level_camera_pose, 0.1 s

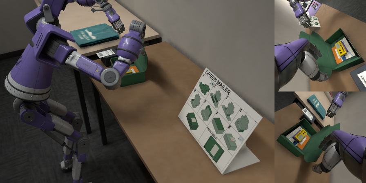R -30 779 1520, 28 95 12, -32 -3 95, 56, tips 15 11 124, 21 82 125, 4 82 125, -13 83 121. L -180 784 1841, 28 95 12, -47 3 88, 56, tips 15 -11 124, 21 -82 126, 4 -82 125, -12 -83 122. Base. Camera 1818, -4 57 82, 100 7 0
R492695630528595512468497595056t500500500i500500500m500500500r500500500 L455696710528595512453503588056t500500500i500500500m500500500r500500500 B500500500

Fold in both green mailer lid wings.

R493695630528595512468497595055 Li500501500 B496526473
